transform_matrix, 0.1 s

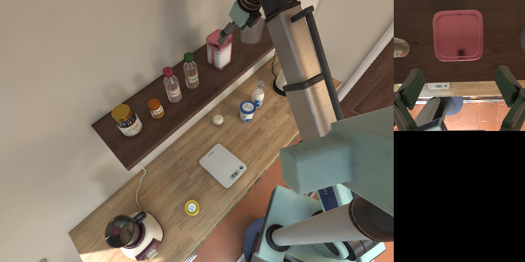R 427 546 642, 15 40 -91, 94 -35 0, 96. Base. Camera -171 347 1060, 43 30 -85, 42 -90 -10
matrix: 0.320 0.936 0.150 0.427 0.848 -0.353 0.396 0.546 0.424 0.001 -0.906 0.642; gripper: 0.096
base: 0.000 0.000 0.000

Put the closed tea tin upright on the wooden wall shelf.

matrix: 0.321 0.936 0.148 0.407 0.849 -0.353 0.393 0.493 0.420 -0.001 -0.907 0.650
